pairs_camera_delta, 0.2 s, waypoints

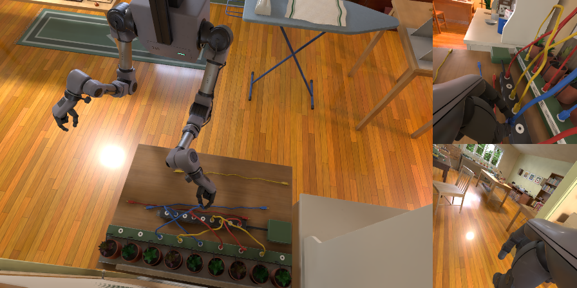R -657 -79 1136, -9 69 72, -75 43 -50, 11, tips 15 28 124, 22 64 125, 5 43 74, -11 40 66, -27 38 59. L -54 260 1070, -21 93 31, -97 -16 -19, 0, tips 10 -39 123, 21 -57 125, 5 -45 63, -12 -43 56, -28 -40 51. Base. Camera 1158, 3 -48 -87

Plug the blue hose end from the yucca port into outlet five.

R: position x=-1 y=-1 z=+0 rotation rx=+0.0 ry=+0.2 rz=+0.0 grip=-1 thumb thumb_x=+0 thumb_y=+0 thumb_z=+0 index index_x=+0 index_y=-1 index_z=+0 middle middle_x=+0 middle_y=+0 middle_z=+0 ring ring_x=+0 ring_y=+0 ring_z=-1 little little_x=+0 little_y=+0 little_z=+0 | L: position x=-1 y=+13 z=+2 rotation rx=+0.1 ry=-1.9 rz=-3.5 grip=+1 thumb thumb_x=+8 thumb_y=-20 thumb_z=-8 index index_x=-2 index_y=+20 index_z=-9 middle middle_x=+0 middle_y=+0 middle_z=+0 ring ring_x=+0 ring_y=+0 ring_z=+0 little little_x=+0 little_y=+0 little_z=+0 | base forward=+0 left=+0 turn_left=+0.0
